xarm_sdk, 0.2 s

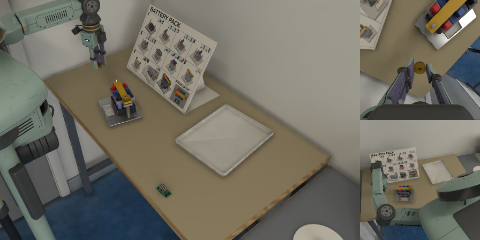R 695 252 143, 0 1 -100, -96 -29 -1, 28. Base. Camera -98 -732 925, 60 44 -67, 59 -81 0
arm.set_servo_cartesian([694.6, 251.5, 143.2, -179.6, 0.3, -73.3])
arm.set_gripper_position(199)
base.move(0.0, 0.0, 0.0)

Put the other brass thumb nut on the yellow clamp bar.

arm.set_servo_cartesian([691.4, 193.4, 142.2, -180.0, -0.3, -57.8])
arm.set_gripper_position(8)
base.move(-0.1, -0.2, 0.0)
